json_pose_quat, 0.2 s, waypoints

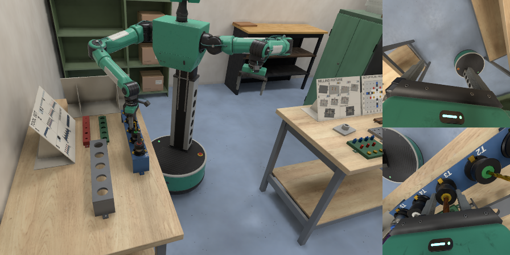R 621 -26 150, 0 1 -100, 96 27 0, 49. L 437 548 424, 0 0 -100, 0 -100 0, 110. Base. Camera 1658 649 960, -79 -25 -56, -36 93 9
{"right": {"position": [0.621, -0.026, 0.150], "rotation": [0.003, -0.605, -0.796, -0.001], "gripper": 0.049}, "left": {"position": [0.437, 0.548, 0.424], "rotation": [0.001, 1.000, 0.000, -0.001], "gripper": 0.110}, "base": [0.000, 0.000, 0.000]}

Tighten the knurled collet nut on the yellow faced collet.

{"right": {"rotation": [0.004, -0.611, -0.792, 0.001], "gripper": 0.040}, "left": {"rotation": [0.000, 1.000, 0.000, 0.000]}}
